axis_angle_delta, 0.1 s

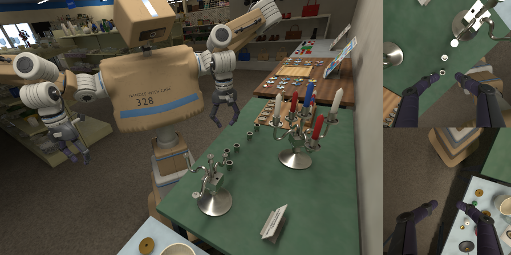R 288 -326 261, 0 0 -100, 62 78 1, 36, tips 0 -27 146, 0 26 146. L 304 209 253, 0 1 -100, -16 -99 -1, 30, tips 0 24 146, 0 -23 146. Base. Camera 870 -69 637, -83 20 -53, 31 94 -12

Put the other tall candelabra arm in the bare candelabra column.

right position: 0.0 -0.1 0.0; rotation: -0.54 -0.61 -0.58 0.1; index: 0.0 0.1 0.0
left position: 0.0 -0.1 0.0; gripper: 3.0; thumb: 0.0 0.1 0.0; index: 0.0 0.0 0.0
base: -2.3 3.8 1.9
